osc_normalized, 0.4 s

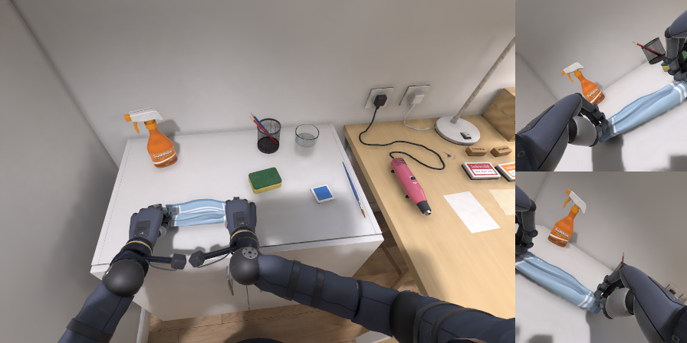R 497 20 808, 50 8 -86, 87 -2 50, 0, tips 16 47 121, 21 55 124, 4 55 124, -12 51 121, -28 53 109. L 499 199 807, 50 -9 -86, -87 0 -50, 0, tips 15 -49 121, 21 -55 125, 4 -56 125, -13 -51 122, -27 -53 109. Camera 126 -9 1444, 63 -7 -77, -11 -99 0

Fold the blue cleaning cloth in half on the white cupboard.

[-0.118, 0.000, -0.088, -0.003, -0.118, 0.011, 1.00, 0.000, 0.000, 0.000, 0.000, 0.000, 0.000, 0.000, 0.000, 0.000, 0.000, 0.000, 0.000, 0.000, 0.000, 0.000, -0.113, 0.004, -0.078, 0.010, -0.120, -0.001, 1.00, 0.000, 0.000, 0.000, 0.000, 0.000, 0.000, 0.000, 0.000, 0.000, 0.000, 0.000, 0.000, 0.000, 0.000, 0.000]
